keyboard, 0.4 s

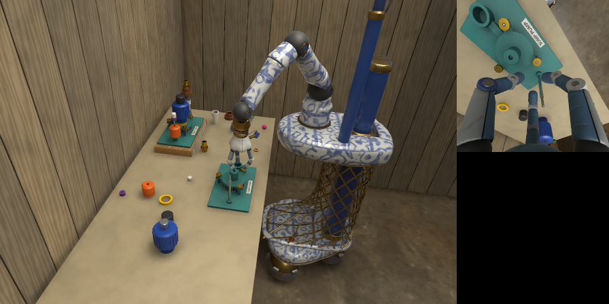R 69 865 1145, 0 100 0, 16 1 -99, 34, tips 0 -25 146, 21 13 146, -21 13 146. Base. Camera 1042, 2 57 82, 100 -3 0

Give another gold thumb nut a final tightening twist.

> d8 f33 s8 q17
